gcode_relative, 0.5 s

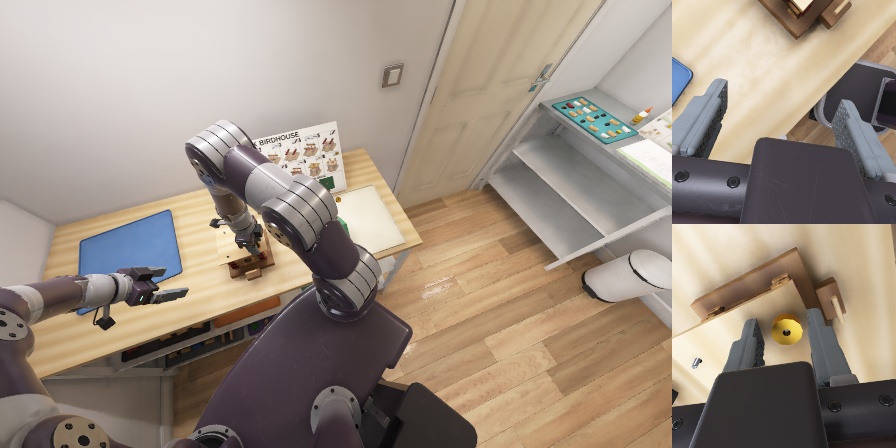R 432 -180 133, 0 0 -100, -68 74 0, 40. L 491 61 209, 2 -48 -88, -100 -4 0, 94. Base. Head -52 59. Camera -14 -54 885, 32 -41 -85, -79 -61 0

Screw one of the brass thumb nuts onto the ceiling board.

T1 G91 G1 X-1.3 Y0.2 Z0.4 A0.0 B0.1 C56.0 S40.5
